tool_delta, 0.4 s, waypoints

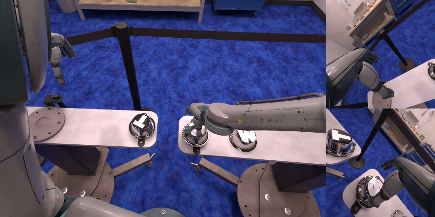R 118 595 352, 0 100 0, -23 0 97, 93, tips 15 -10 122, 24 103 119, 6 105 123, -8 31 79, -18 32 70. L -288 361 413, 0 100 0, 4 0 -100, 93, tips 15 10 122, 21 -103 119, 4 -105 123, -13 -106 119, -28 -102 98. Camera 696, 0 81 58, 100 0 0

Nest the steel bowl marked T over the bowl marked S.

R641557488t500500500i500500500m500500500r500499499l500500501 L500500500
